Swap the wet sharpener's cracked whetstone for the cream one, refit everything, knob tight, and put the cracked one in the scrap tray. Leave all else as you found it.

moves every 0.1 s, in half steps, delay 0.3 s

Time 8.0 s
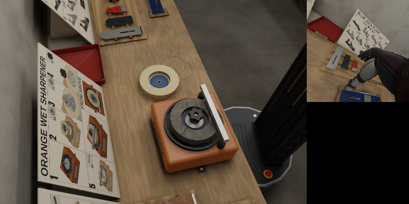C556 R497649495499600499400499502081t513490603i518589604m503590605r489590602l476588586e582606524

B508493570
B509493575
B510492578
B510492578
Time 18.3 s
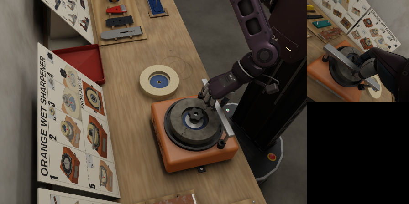C556 R548662359500600499404499472014t511524606i519550606m503551608r490553602l477564592e547582417

R449498452498460501500e458544509
R451498451498460501500
R450500449498460501500
R452500448500460500500
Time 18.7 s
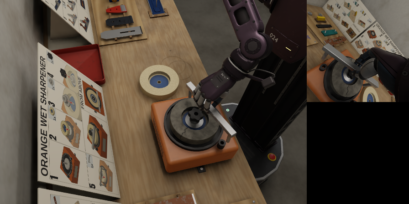C556 R539656351500600500413500451013t511527605i519551607m503553609r489554603l477564592e542584421

R452500448498460501500
R453502450498460501500
R455520453498462501500
R461540459497466499500
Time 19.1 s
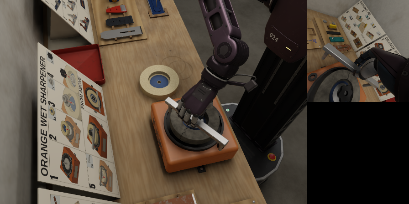C556 R528656340500600500430500429013t511527605i519552607m503553609r489554602l477564592e536593421

R475552473499478498500
R492552488
R503534498498498501500
R506518501
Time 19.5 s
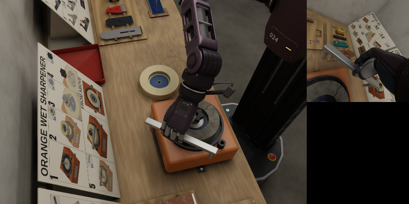C556 R517661330501600499453500412013t511527604i519552607m503553609r489554602l477564592e532608416

hold
hold
hold
R504502499496508505500
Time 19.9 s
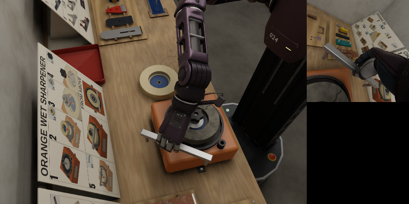C556 R517668329501600499455499411013t511527604i519552607m503553609r489554602l477564592e531610416

R507508500495516511500
R508522502495518511500
R507536500496516508500
R504550499496510505500e495536492
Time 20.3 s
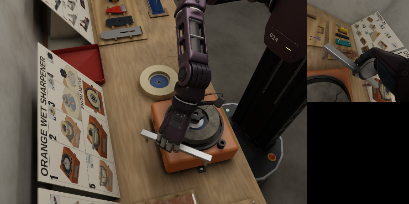C556 R517668329500600498453498412013t511527604i519552607m503553609r489554602l477564592e532610416

R502558499
R500548500
R502532499
R503514501
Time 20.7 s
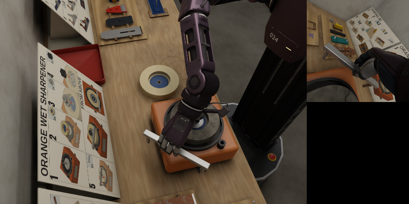C556 R517677329493600495444492418013t511527604i519552607m503553609r489554602l477564592e532614414

R503506501
R503504501t499505500
Rt499508499r500496499
Rt500512498r501494499
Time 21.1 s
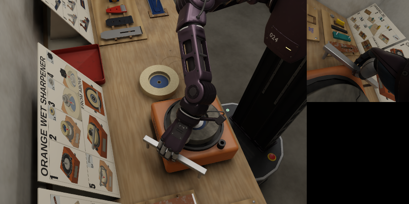C556 R517683329493600494444492418013t511527604i519552607m503553609r489554602l477564592e531617413

Rt502518495
Rt504522493m500495498
Rt502511497i499496498m500497499r500498499
Rt500499500i500499500m500499500r499500500
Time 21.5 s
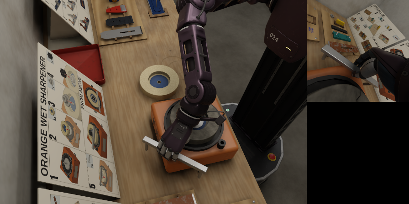C556 R517683328493600494444491418013t510524606i519550606m503551609r489552602l477564592e532617413

R504502499t499497500i500501500m500502500r500503500l500502500
R504500499t499495500i500503500m500504500r500505500l500505500
R503484501t500491499i500509499m501512499r500510500l500510500
R503458501t502488499i499511499m501511497r500509500
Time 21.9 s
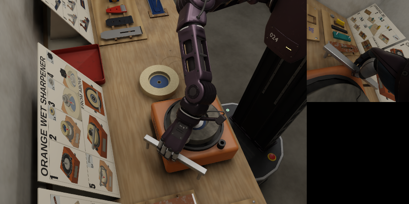C556 R517683329493600494444491418014t511525606i519551607m503552609r490552602l477564592e532617413

R504430502500502500500t502495499i499507499m500506497r500504500
R506410506500504500500t502501499i499502499m500500498l500498500
R513414516500512500500r500498500l500495500
R521436532501524497500t501503500i500499500l500493500
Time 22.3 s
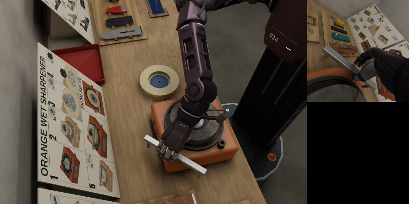C556 R517679329493600495444492418032t511516605i519559606m504561608r489562602l477574592e532615414

R527462542502534496500l500492499
R528482546502536496500
R528496546502536496500m500499500
R528500546501538494500l500499500
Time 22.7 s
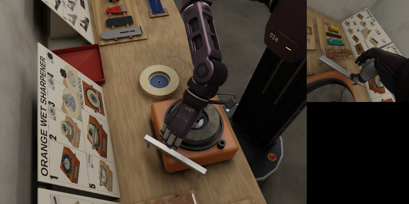C556 R519663332493600495437492423032t513517604i518561605m504562606r490561602l477569592e533604417

R529500548501538494500
R529500548502538496500e512474504
R530500545502538496500e518470498
R530502545502538496500e523466495
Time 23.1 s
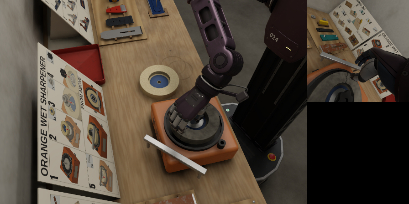C556 R526661343496600497417495445030t513518604i518561605m504561606r490561602l477563591e534597420

R525508538502532496500e520472494
R519518528501524497500e516484492
R513518516501514497500e515488490
R508512509502508499500e515488490
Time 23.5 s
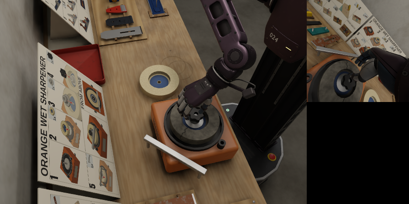C556 R532661353498600498405498468030t513518605i518561605m504561606r490561602l477563591e538591420

Re510490493
R503502501
hold
hold
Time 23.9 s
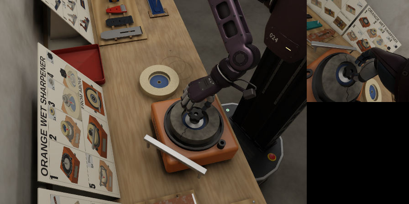C556 R534665356499600499403499477030t513518605i518561605m504561606r490561602l477563591e540589418

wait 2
Rt500497501i500504501m500502500r500500499
Rt500489501i501513502m500509501r500490494l501495499
Rt500479500i501522500m501519501r501477481l504481492
Rt500476498i502522498m502524500r502475465l506470474
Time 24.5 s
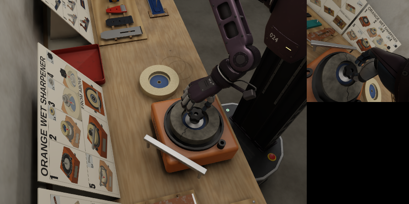C556 R534665356499600499403499477032t513517605i518562606m504561606r490561602l477563591e540589418

Rm502519499r503486463l504477466
Rt500491498i501507498r501496475l502491472
Rm500504499l500500484
Rr500500496l500501495
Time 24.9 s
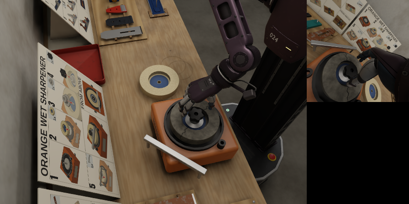C556 R534665356499600499403499477077t513495605i520585605m505583607r492534573l482535574e540589418

R503502501t500505501i500495500m500495499l500501497
R503512501t500511502i500488501m500488500
R503524501t500514501m500488500
R503528501i500494499m500494500
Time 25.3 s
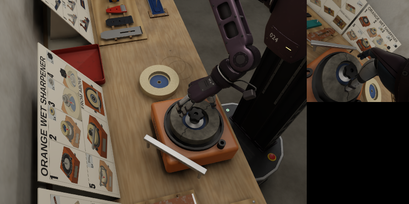C556 R534665356499600499403499477081t513491604i520586605m505588605r492534556l482532551e540589418

R503526501t500502500i500500499m500495500
R503518501t500499500m500499500
R503512501t500507500i500498500m500496500l500500499
Rt500503500m500498500
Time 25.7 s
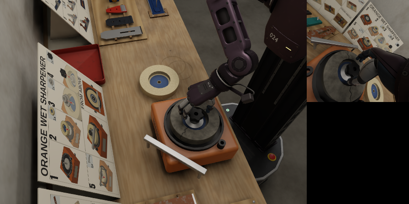C556 R534669356500600499403499477060t513504605i520575606m505577605r492534555l482533550e540591417

Rt500509500i500494500m500494499r500500499
Rt500498500i500501500m500499500r499500500
Ri500501499m500501500r500500501l500500501
Ri500501500r500500501
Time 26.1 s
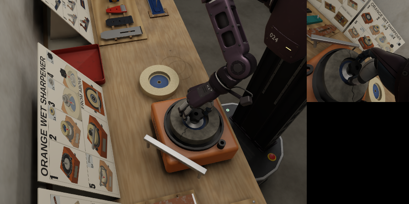C556 R534672356499600499403499477052t513508605i520573606m505572605r492534555l482533550e539593416

Rt500502499i500495500m500495500
Ri500494500m500495500
Rt500503500m500495500
Rt500505500i500495500m500495500
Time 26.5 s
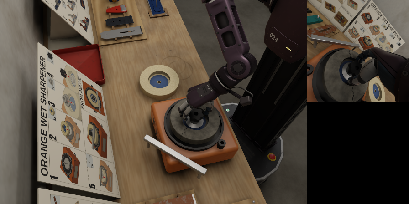C556 R534672356499600499403499477055t513506605i520573605m505573605r492534556l482533550e539593416

Rt500505500i500495500m500495500
Ri500495500m500495500
Rt500504500i500495500m500495500
Rt500504500i500501500m500501500
